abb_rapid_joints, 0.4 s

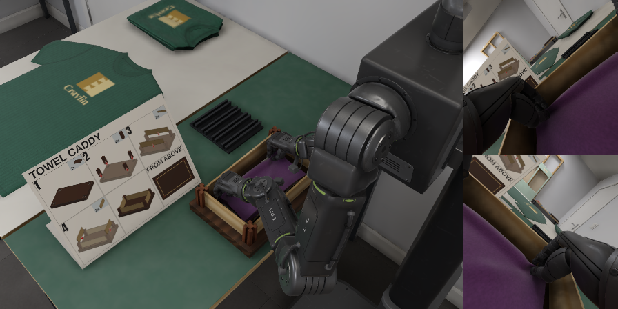R joints -4 12 -42 86 -50 -40 74, 433 -66 64, 35 0 -94, 94 1 35, 4, tips 12 25 105, 18 40 105, 3 43 105, -11 44 102, -24 45 93. L joints -8 18 -36 90 -47 -37 73, 431 125 64, 34 1 -94, -94 -2 -34, 3, tips 13 -29 104, 18 -43 105, 3 -45 105, -11 -44 102, -24 -45 92. Torso joints 945. Base. Camera -139 698 1106, 47 -48 -74, -72 -70 0
T_ROB_R: MoveAbsJ [-3.9,12.3,-41.5,85.8,-50.2,-40.5,74.1], vmax, fine, tool0;
T_ROB_R: g_MoveTo 3.7;
T_ROB_R: Set_thumb [12.5,25.3,104.7];
T_ROB_R: Set_index [18.3,40.0,104.7];
T_ROB_R: Set_middle [3.1,43.1,105.1];
T_ROB_R: Set_ring [-10.9,43.8,102.4];
T_ROB_R: Set_little [-24.1,44.7,92.5];
T_ROB_L: MoveAbsJ [-7.6,17.8,-35.8,89.9,-46.7,-36.7,72.7], vmax, fine, tool0;
T_ROB_L: g_MoveTo 2.6;
T_ROB_L: Set_thumb [12.6,-28.8,103.5];
T_ROB_L: Set_index [17.5,-43.2,104.9];
T_ROB_L: Set_middle [3.1,-44.7,105.0];
T_ROB_L: Set_ring [-10.8,-43.5,102.3];
T_ROB_L: Set_little [-24.1,-45.3,92.0];
Set_torso [945.4];
Set_base [0.0,0.0,0.0];

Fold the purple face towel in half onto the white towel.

T_ROB_R: MoveAbsJ [-3.9,12.3,-41.5,85.8,-50.1,-40.4,74.0], vmax, fine, tool0;
T_ROB_R: g_MoveTo 15.7;
T_ROB_R: Set_thumb [12.7,26.1,104.7];
T_ROB_R: Set_index [17.2,53.9,105.0];
T_ROB_R: Set_middle [3.0,53.6,105.7];
T_ROB_R: Set_ring [-10.1,54.0,102.4];
T_ROB_R: Set_little [-23.4,55.1,92.1];
T_ROB_L: MoveAbsJ [-7.5,17.8,-35.8,89.8,-46.6,-36.7,72.6], vmax, fine, tool0;
T_ROB_L: g_MoveTo 16.1;
T_ROB_L: Set_thumb [12.6,-24.9,104.6];
T_ROB_L: Set_index [17.4,-53.6,105.2];
T_ROB_L: Set_middle [3.1,-54.1,105.0];
T_ROB_L: Set_ring [-10.8,-53.0,102.3];
T_ROB_L: Set_little [-23.3,-55.0,91.6];
Set_base [-0.1,0.1,0.0];
